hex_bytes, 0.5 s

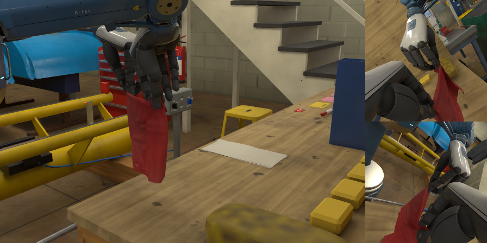R -69 199 886, 13 99 10, -36 -5 93, 0, tips 23 50 175, 30 70 178, 5 66 176, -17 70 173, -39 72 155. L -143 201 1029, 20 97 -15, -77 25 58, 0, tips 19 -54 179, 28 -71 178, 6 -70 179, -17 -70 172, -39 -73 156. Camera 1345, 0 28 96, 100 1 0

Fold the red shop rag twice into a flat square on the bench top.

996A0A837775710850FFF80080080080080080080080080080080080080080080056F8247F090189CAFAFFF800800800800800800800800800800800800800800800
